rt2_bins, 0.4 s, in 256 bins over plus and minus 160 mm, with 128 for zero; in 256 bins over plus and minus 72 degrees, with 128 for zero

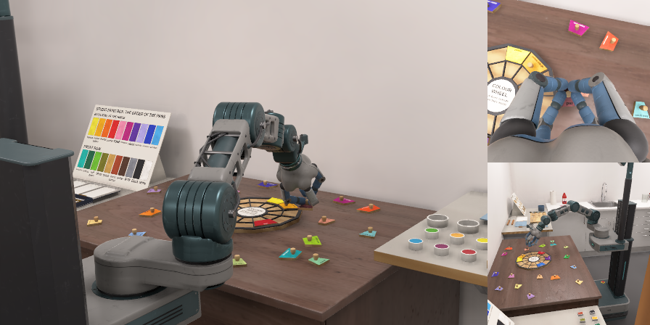R 749 57 927, 63 14 -76, -36 -82 -45, 14, tips 0 -15 154, 10 0 152, 0 18 155, -19 0 155. Base. Camera -790 -1042 1508, 73 63 -25, 64 -76 -5

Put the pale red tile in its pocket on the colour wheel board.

0 87 193 127 128 128 173 255 128 128 128 128 128 128 128 128 128 128 128 128 128 128 128
